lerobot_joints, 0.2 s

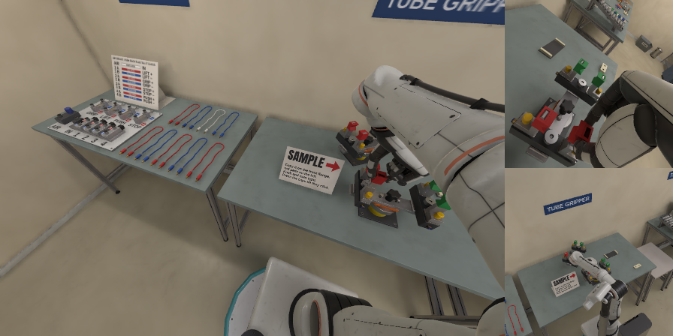R joints -10 -10 112 -70 103 72, 471 -70 224, 2 -2 -100, 3 -100 2, 12, tips 23 43 176, 22 89 178, 10 64 89, -14 61 79, -31 59 72. Torso joints 400. Base. Camera 13 186 643, 61 25 -76, 38 -93 0
{"j1.pos": -10.0, "j2.pos": -10.1, "j3.pos": 111.5, "j4.pos": -70.1, "j5.pos": 102.9, "j6.pos": 72.4, "grip.pos": 9, "thumb_x.pos": 22.9, "thumb_y.pos": 42.8, "thumb_z.pos": 176.0, "index_x.pos": 22.3, "index_y.pos": 88.5, "index_z.pos": 178.4, "middle_x.pos": 9.7, "middle_y.pos": 63.9, "middle_z.pos": 88.6, "ring_x.pos": -14.1, "ring_y.pos": 61.1, "ring_z.pos": 79.4, "little_x.pos": -30.9, "little_y.pos": 59.0, "little_z.pos": 71.8, "t1.pos": 399.8, "forward.pos": 0.0, "left.pos": 0.0, "turn_left.pos": 0.0}

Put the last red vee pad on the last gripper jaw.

{"j1.pos": -10.2, "j2.pos": -9.9, "j3.pos": 112.3, "j4.pos": -69.7, "j5.pos": 102.0, "j6.pos": 73.4, "grip.pos": 0, "thumb_x.pos": 23.0, "thumb_y.pos": 55.8, "thumb_z.pos": 172.0, "index_x.pos": 24.3, "index_y.pos": 74.3, "index_z.pos": 174.3, "middle_x.pos": 9.6, "middle_y.pos": 64.0, "middle_z.pos": 88.5, "ring_x.pos": -14.3, "ring_y.pos": 61.4, "ring_z.pos": 79.0, "little_x.pos": -30.3, "little_y.pos": 59.0, "little_z.pos": 71.8, "t1.pos": 399.9, "forward.pos": 0.0, "left.pos": -0.2, "turn_left.pos": 0.0}
